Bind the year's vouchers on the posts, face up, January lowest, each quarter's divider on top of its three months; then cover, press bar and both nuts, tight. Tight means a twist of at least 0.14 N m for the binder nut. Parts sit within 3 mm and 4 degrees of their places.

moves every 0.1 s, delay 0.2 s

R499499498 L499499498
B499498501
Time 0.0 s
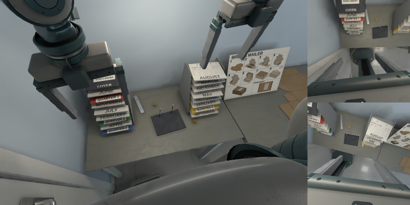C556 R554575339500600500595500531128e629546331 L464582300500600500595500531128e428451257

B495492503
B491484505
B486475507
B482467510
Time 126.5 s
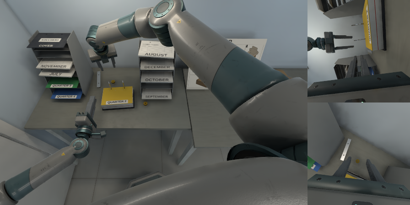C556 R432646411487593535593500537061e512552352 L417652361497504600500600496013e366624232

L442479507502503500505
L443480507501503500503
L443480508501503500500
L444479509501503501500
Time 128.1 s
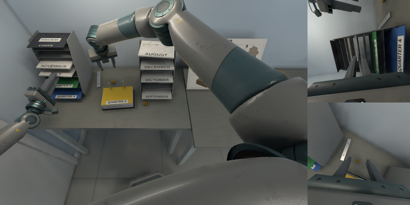C556 R432646411487593535593499537061e513551352 L369636385505500600500600500016e353606239

hold
L502498499
hold
hold
hold
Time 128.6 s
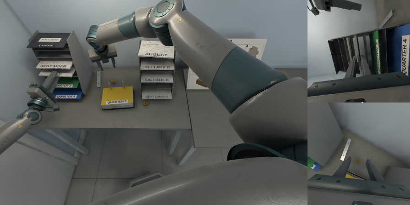C556 R432646411487593535593499537061e513551352 L370636388505500600500600500016e354607241

hold
hold
L502498499
hold
hold
L502498499500500501484
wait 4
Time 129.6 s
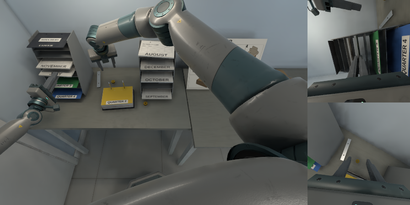C556 R432646411487593535593500537061e513551352 L370636388505500600500600500006e354607241

hold
L501496495
L501495488
L501495473
L501495458
L501496449e485486461
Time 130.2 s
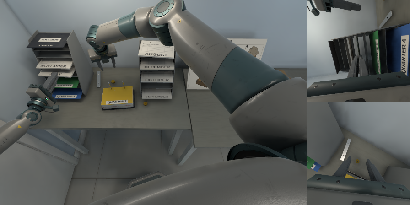C556 R432646411487593535593500537061e513551352 L370635387505501600499600499006e353606240

L502495446
L505497447
L509498449
L519499452
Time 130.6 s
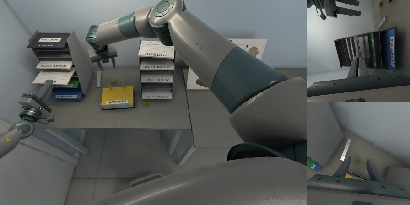C556 R432646411487593535593499537061e513551352 L369635369505501600500600499006e347600223

L529500457
L541503468501499500500e503505488
L550506480501498500500
L556510491501496500500
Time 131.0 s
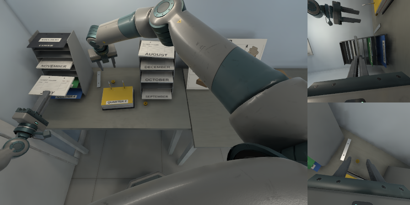C556 R432646411487593535593500537061e513551352 L376635352505501600499600499006e346598213

L559511497501496500500
L560512499501496500500e525540519
L561512499501496500500
L561513499500495500500
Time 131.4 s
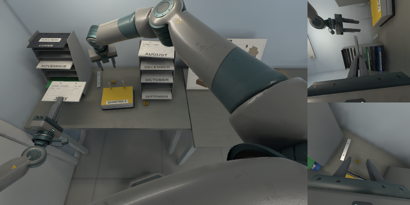C556 R432646411487593535593500537061e513552352 L392639349501500600500600500006e350606215

L561513500500495500500e537543522
L558510504500496500500
L555508508500497500500
L550506512500498500500
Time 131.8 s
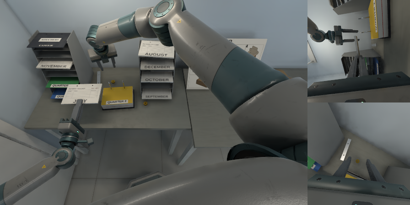C556 R432646411487593535593499537061e513551352 L413643349495500600500600500006e361620222

L545504516e535526527
L541502520
L539501523
L538501525e532515531
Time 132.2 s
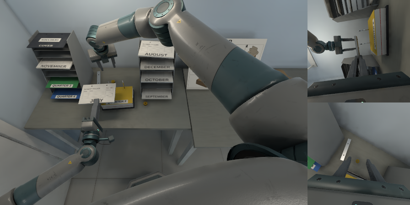C556 R432646411487593535593500537061e512552352 L431646353492500600500600500006e374632230

L537500524
L528499518
L518499510
L508498504
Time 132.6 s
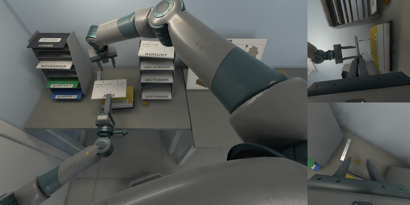C556 R432646411487593535593500537061e512552352 L444647361491500600500600500006e385638240

L503498501
hold
hold
hold
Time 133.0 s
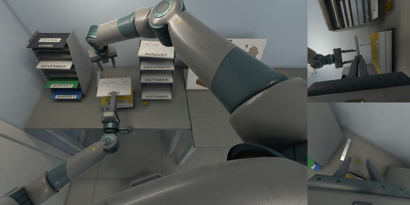C556 R432646411487593535593500537061e512552352 L448647364492500600500600500006e389640243

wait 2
L500500499501499500500
L500502499501498500500
L500504499
L501505499
L501506499
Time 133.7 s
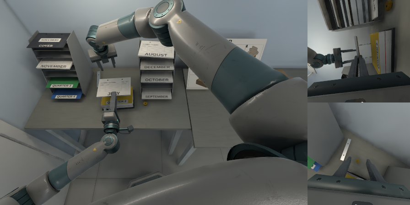C556 R432646411487593535593500537061e512552352 L448648364491500600500600500006e389640242

L501506498
L500506498
L500506499
hold
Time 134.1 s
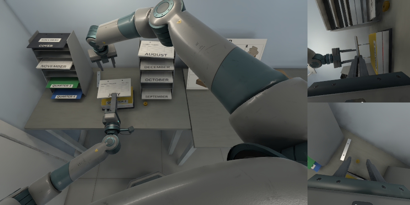C556 R432646411487593535593500537061e512552352 L448650364490499600500600500006e391641242

hold
hold
L501499499
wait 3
L501504499500500500508e500499504
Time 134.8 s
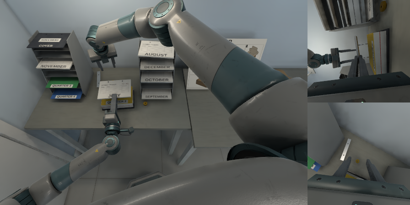C556 R432646411487593535593500537061e512552352 L448652364490500600500600500006e391641241

L501511499500500500514
L501515499500500500503
L501516499500500500493
L501517498497500500500
L501517498495500500500
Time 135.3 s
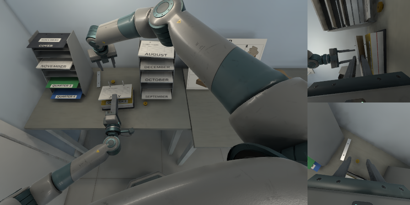C556 R432646411487593535593500537061e512552352 L448655364490500600500600500010e391641242

L501512498495500500500
hold
hold
hold
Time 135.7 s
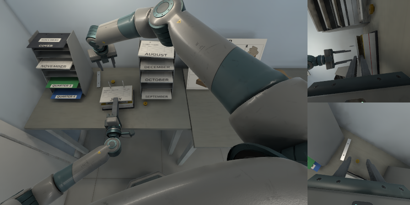C556 R432646411487593535593500537061e512552352 L448661363490504599500600496013e392642241

hold
hold
L500499500
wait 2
L501499494
L501499489500500500505
L502499484
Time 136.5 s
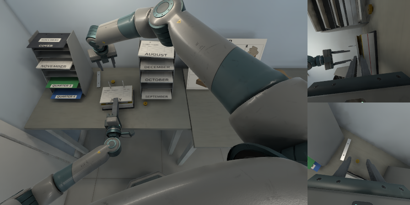C556 R432646411487593535593500537061e512552352 L448661363490505599500600495013e392642241

L502500483
L503500482
L502500483
L502498489
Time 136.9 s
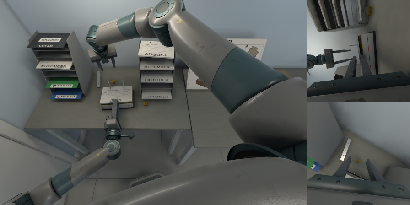C556 R432646411487593535593500537061e512552352 L448661359490505599500600495017e391642238

L501499494500500500503
hold
L501499499500500500495
hold
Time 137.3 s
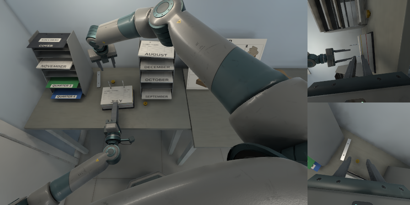C556 R432646411487593535593500537061e512552352 L448661355490505599500600495021e391643235

hold
hold
hold
L515485504501501500500e504500512
L530471509501503500500
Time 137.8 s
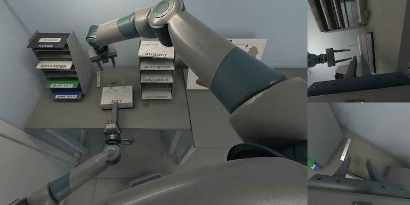C556 R432646411487593535593500537061e512552352 L448661355490506599500600494016e391643234

L542459512502504500500
L546457512501505500500
L546456512502505500500e520501530
L546456513502505500500
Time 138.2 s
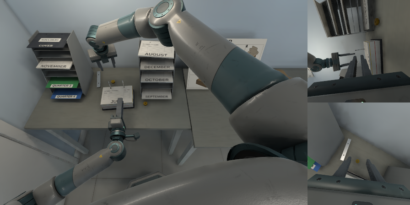C556 R432646411487593535593500537061e512552352 L458652358493504600500600496016e394643239

L545456513502505500500
L545456513501505500500
L545456513501505500500e526496537
L546456512501505500500
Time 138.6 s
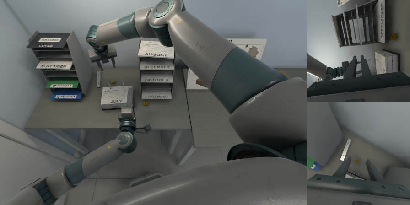C556 R432646411487593535593500537061e512552352 L474637362499502600500600498016e401644250

L546456512502505500500
L545457513502505500500
L539462517501505500500e526487537
L532469521501504500500
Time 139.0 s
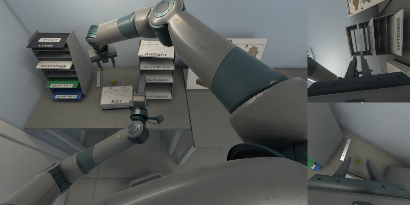C556 R432646411487593535593500537061e512551352 L490622367505501600500600499016e412642262

L522479526
L515488529
L509494532
L505497533
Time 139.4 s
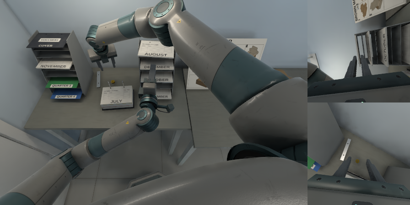C556 R432646411486593535593500537061e512551352 L500612375509500600500600500016e420638273

L504499531e504486519
L502500528
L503500523
L502500519
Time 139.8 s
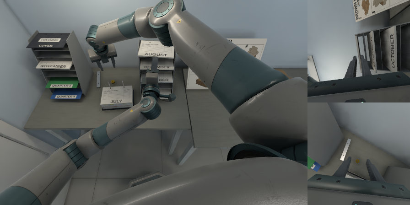C556 R432646411486593535593500537061e512551352 L502611387509500600500600500016e424635280

L502499517
L502499516
L501498511
hold
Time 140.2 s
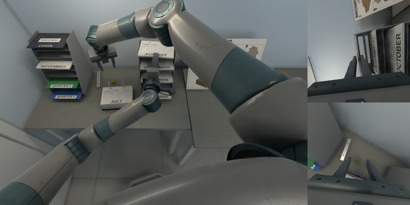C556 R432646411486593535593500537061e512551352 L503612394509500600500600500016e426632284

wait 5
L500499498
hold
hold
hold
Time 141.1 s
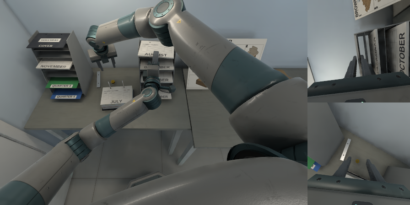C556 R432646411486593535593500537061e512551352 L503611396509500600500600500016e427630286

L500499499500500500484
hold
hold
hold
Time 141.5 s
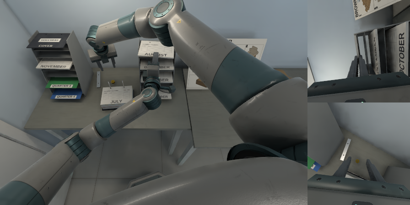C556 R432646411486593535593500537061e512551352 L503611396509500600500600500006e427630286

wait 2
L500498495
L500496489
L500496475
L499497461
L499498451e489515479
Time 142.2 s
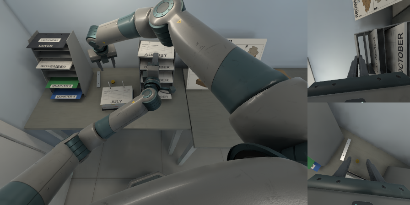C556 R432646411486593535593500537061e512551352 L503611394509500600500600500006e426631285

L498498448
L498497448
L496499450
L488499453
